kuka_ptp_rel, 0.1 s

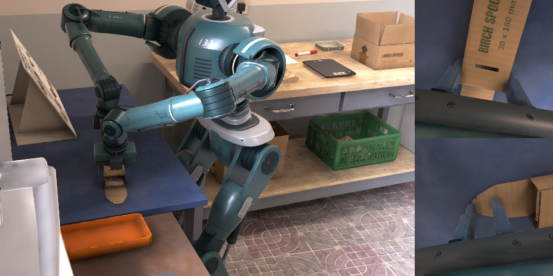R joints 100 27 -123 115 -90 69 -69, 351 -121 17, -6 -14 -99, 42 89 -15, 26. L joints 96 28 -118 95 -72 56 -58, 444 74 26, -11 -25 -96, -91 42 0, 61. Torso joints 356. Base. Camera 1181 1335 888, -58 -68 -44, -78 63 6

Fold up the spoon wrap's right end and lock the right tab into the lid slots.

R: PTP_REL {A1 -0.05, A2 -0.35, A3 0.10, A4 -0.28, A5 0.19, A6 0.21, A7 0.03}
R: GRIP(28.0)
L: PTP_REL {A1 -0.02, A2 0.03, A3 0.00, A4 -0.01, A5 0.01, A6 -0.01, A7 -0.05}
L: GRIP(53.0)
